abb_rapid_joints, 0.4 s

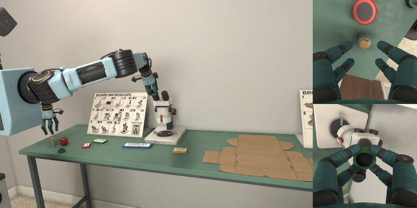R joints 120 63 -119 83 91 -56 5, 634 -413 1081, 59 -1 -81, 78 26 57, 14, tips 19 -15 130, 19 15 130, -19 14 130, -19 -16 130. L joints 82 52 -97 107 81 -79 77, 449 200 876, 0 0 -100, -94 -35 0, 39, tips 18 28 131, 19 -28 131, -19 -28 131, -19 28 131. Torso joints 702. Base. Camera -525 -865 1262, 92 35 -20, 34 -94 -7
T_ROB_R: MoveAbsJ [119.9,63.1,-118.5,82.6,90.8,-56.0,5.0], vmax, fine, tool0;
T_ROB_R: g_MoveTo 13.7;
T_ROB_R: Set_thumb [19.5,-14.7,129.7];
T_ROB_R: Set_index [18.6,15.2,129.8];
T_ROB_R: Set_middle [-18.6,14.4,129.9];
T_ROB_R: Set_ring [-18.6,-15.8,130.1];
T_ROB_L: MoveAbsJ [81.7,51.6,-96.6,107.1,81.0,-78.9,77.2], vmax, fine, tool0;
T_ROB_L: g_MoveTo 39.4;
T_ROB_L: Set_thumb [18.4,27.9,131.2];
T_ROB_L: Set_index [18.6,-27.7,130.8];
T_ROB_L: Set_middle [-18.6,-27.6,131.2];
T_ROB_L: Set_ring [-18.6,28.0,131.3];
Set_torso [701.9];
Set_base [0.0,0.0,0.0];

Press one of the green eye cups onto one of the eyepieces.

T_ROB_R: MoveAbsJ [120.9,64.1,-118.3,84.0,90.3,-57.1,5.5], vmax, fine, tool0;
T_ROB_R: g_MoveTo 0.0;
T_ROB_R: Set_thumb [17.0,0.6,123.5];
T_ROB_R: Set_index [21.6,-12.7,113.9];
T_ROB_R: Set_middle [-15.6,-11.9,116.7];
T_ROB_R: Set_ring [-15.6,14.2,113.0];
T_ROB_L: MoveAbsJ [81.8,51.8,-96.6,107.4,81.0,-78.9,77.3], vmax, fine, tool0;
T_ROB_L: g_MoveTo 40.3;
T_ROB_L: Set_thumb [18.4,28.2,131.2];
T_ROB_L: Set_index [18.6,-28.7,131.2];
T_ROB_L: Set_middle [-18.6,-27.8,131.3];
T_ROB_L: Set_ring [-18.6,27.8,131.4];
Set_base [0.0,0.1,0.0];
